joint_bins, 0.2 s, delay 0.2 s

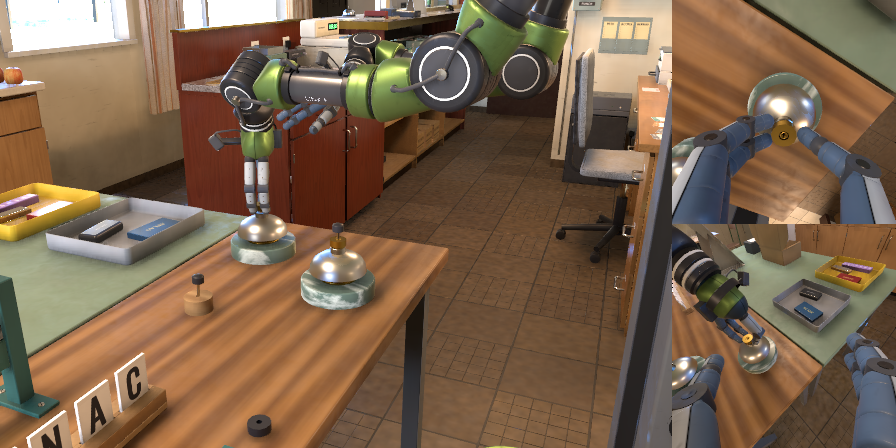R joints 14 8 91 70 -104 30, 590 -145 214, 61 58 -54, 65 -76 -7, 126, tips 0 -75 146, 12 74 147, -12 74 147. L joints -15 26 64 36 -73 113, 618 17 99, -1 2 -100, 23 -97 -2, 25, tips 0 23 145, 12 -19 146, -12 -19 146. Torso joints 742. Camera 216 1053 465, 23 -91 -35, -97 -24 0

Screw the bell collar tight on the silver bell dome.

128 128 128 128 128 128 255 128 128 128 128 128 128 128 128 128 132 132 121 152 115 86 34 128 127 127 128 130 127 128 130 127 128
